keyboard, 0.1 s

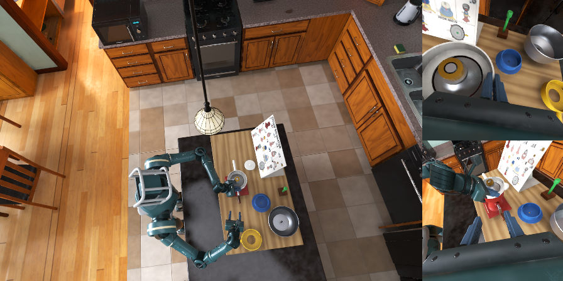R 45 1655 206, 9 56 82, 99 1 -11, 49. L 85 1772 390, 70 71 10, 15 -1 -99, 4. Base. Camera 2900, -6 91 40, 100 7 0

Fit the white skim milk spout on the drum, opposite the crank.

L> x4
